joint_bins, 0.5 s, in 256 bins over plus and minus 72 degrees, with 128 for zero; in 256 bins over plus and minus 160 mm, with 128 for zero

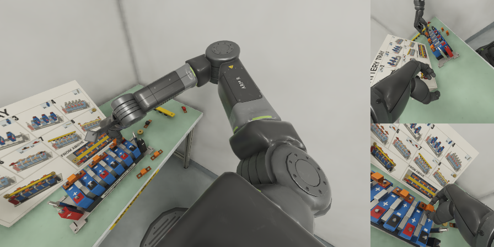R joints 107 37 -110 119 54 -56 81, 465 -50 111, 2 10 -99, 95 31 5, 6, tips 16 30 124, 16 58 126, 7 45 63, -10 43 56, -22 42 51. L joints 62 84 -50 109 117 -73 -48, 380 343 153, 0 0 -100, -34 94 0, 40, tips 15 -19 124, 24 -74 125, 6 -74 125, -10 -40 66, -21 -39 59. Torso joints 263. Base. Head -42 45. Camera 84 -53 531, 48 -47 -74, -67 -74 5

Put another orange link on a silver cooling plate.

127 127 128 128 127 128 129 0 128 128 128 128 128 128 128 128 128 128 128 128 128 128 128 128 128 128 128 128 128 128 107 128 128 128 128 128 128 128 128 128 128 128 128 128 128 128 128 128 128 128 128 128
